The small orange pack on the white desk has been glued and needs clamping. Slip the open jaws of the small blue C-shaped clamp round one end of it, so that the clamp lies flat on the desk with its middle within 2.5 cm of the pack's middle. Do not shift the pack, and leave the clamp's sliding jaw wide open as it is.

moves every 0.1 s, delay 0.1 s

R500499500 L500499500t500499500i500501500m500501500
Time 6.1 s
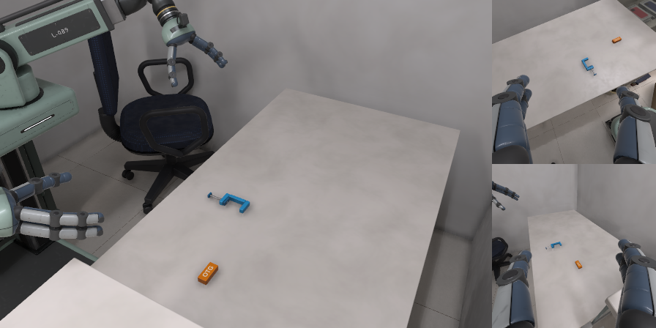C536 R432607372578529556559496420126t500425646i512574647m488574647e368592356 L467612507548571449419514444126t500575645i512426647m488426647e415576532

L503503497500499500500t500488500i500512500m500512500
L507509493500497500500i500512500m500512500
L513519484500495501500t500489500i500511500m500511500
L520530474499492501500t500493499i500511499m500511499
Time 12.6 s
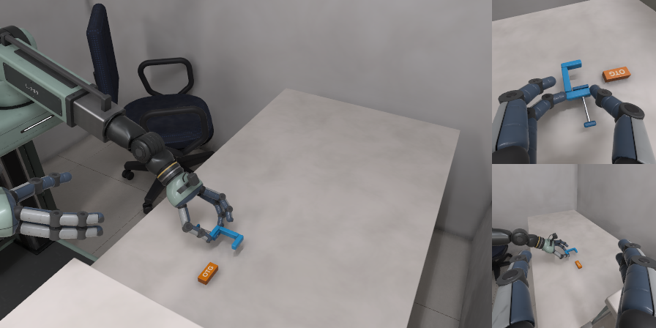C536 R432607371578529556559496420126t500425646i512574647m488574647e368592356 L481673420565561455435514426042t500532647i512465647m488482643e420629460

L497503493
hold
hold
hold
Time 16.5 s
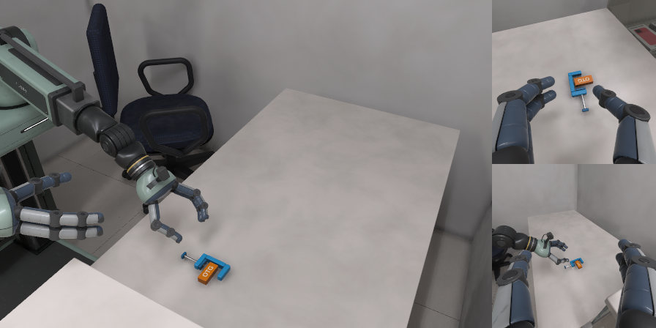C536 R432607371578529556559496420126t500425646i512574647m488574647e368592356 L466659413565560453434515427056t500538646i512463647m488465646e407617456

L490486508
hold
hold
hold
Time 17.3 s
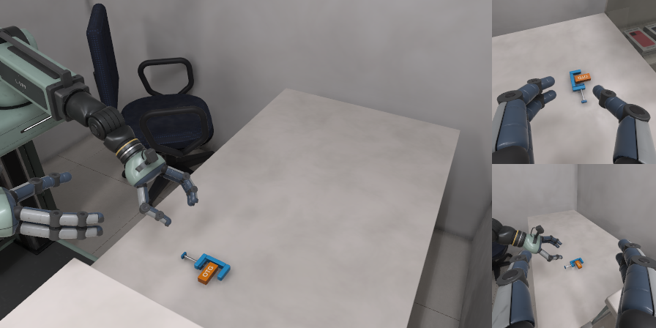C536 R432607371578529556559496420126t500425646i512574647m488574647e368592356 L462653416565560453434515427056t500538646i512463647m488465646e402612460

hold
hold
hold
hold
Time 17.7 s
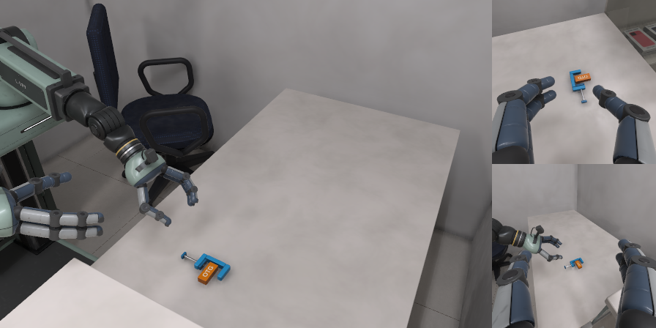C536 R432607371578529556559496420126t500425646i512574647m488574647e368592356 L462653416565560453434515427056t500538646i512463647m488465646e402612460

done
